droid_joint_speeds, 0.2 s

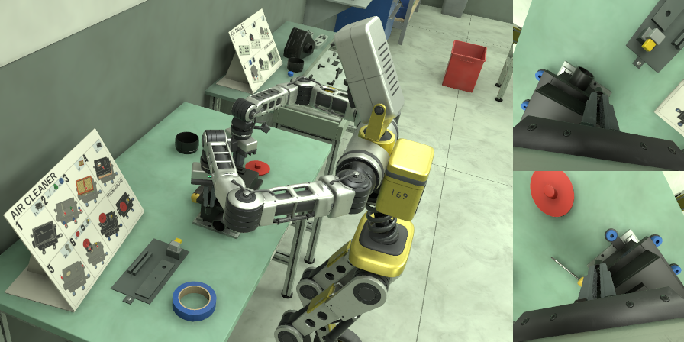R joints 89 13 -86 87 -91 94 -168, 443 1 104, 0 0 -100, -88 47 0, 8. L joints 92 50 -89 105 -89 92 168, 440 216 107, 1 1 -100, 92 40 1, 8. Torso joints 394. Base. Camera -61 1363 1075, 25 -79 -56, -92 -38 11

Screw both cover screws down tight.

[0.00, -0.01, 0.00, -0.03, 0.01, 0.01, 0.07, 1.00, 0.00, -0.01, 0.00, -0.02, 0.01, 0.01, -0.10, 1.00, 0.000, 0.000, 0.000, 0.00]
